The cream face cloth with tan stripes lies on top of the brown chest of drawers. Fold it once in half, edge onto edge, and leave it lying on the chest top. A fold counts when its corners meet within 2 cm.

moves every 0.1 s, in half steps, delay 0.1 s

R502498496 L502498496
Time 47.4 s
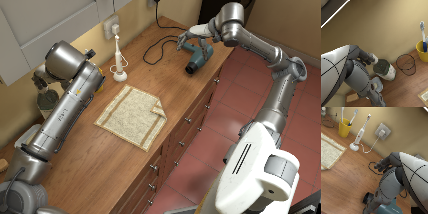C553 R545672450500600500417500556103t509490633i525612635m507613635r489613631e640670422 L429660383500600500583500444104t509510633i525388635m506387635r489387631e431645288

Li499500500m500502500
Li497500500m499521498r499511501
Li494500500m499547484r499545493
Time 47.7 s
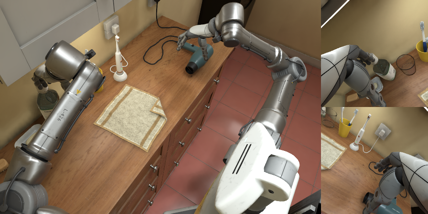C553 R545672449500600500417500556103t509490633i525612635m507613635r489613631e640670422 L429660383500600500583500444104t509510633i525387635m506388635r489387631e431645288

Li493500500m500557458r500562468
L499498497m501539455r501551444
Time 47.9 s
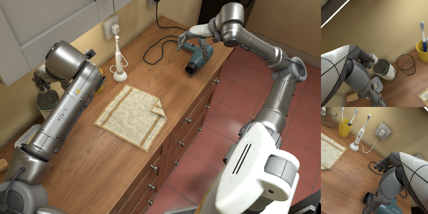C553 R545672449500600500417500556103t509490633i525612635m507613635r489613631e640670422 L429660383500600500583500444093t509510633i521388635m506414631r488407632e431645288

Lm501515469r502522452
hold
